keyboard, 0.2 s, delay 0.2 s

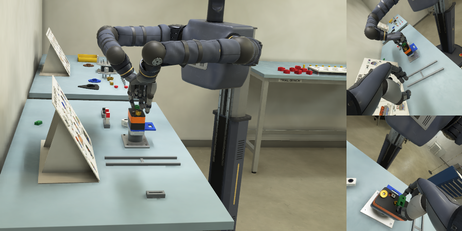R -100 480 1866, -1 100 0, 98 1 20, 17, tips 15 25 124, 15 68 126, 6 45 63, -10 43 56, -22 41 51. L -59 403 1537, 0 100 0, 30 0 -96, 26, tips 14 -26 124, 24 -67 125, 6 -67 125, -10 -40 66, -22 -39 60. Base. Camera 1490, 2 27 96, 100 -8 0

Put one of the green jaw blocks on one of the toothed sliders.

R> a1 w11 i3 j4 x15
